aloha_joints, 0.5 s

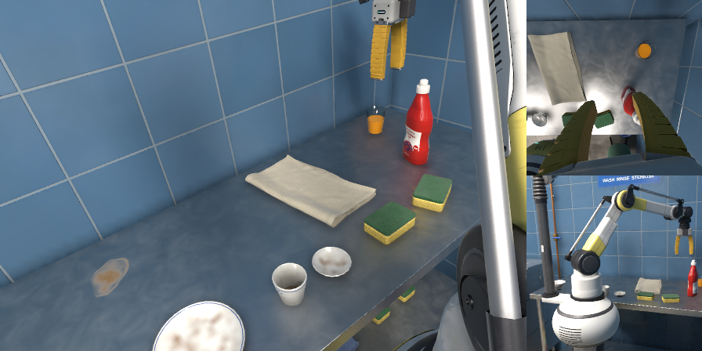R joints 41 39 102 0 90 -51, 541 -437 251, 0 0 -100, 18 -98 0, 69. Torso joints 113. Camera 13 246 532, 73 -41 -55, -56 -82 -14
[0.709, 0.676, 1.779, 0.004, 1.570, -0.886, 0.62, 0.113]

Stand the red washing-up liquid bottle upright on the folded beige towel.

[0.834, 0.684, 1.770, -0.002, 1.569, -1.010, 0.62, 0.113]
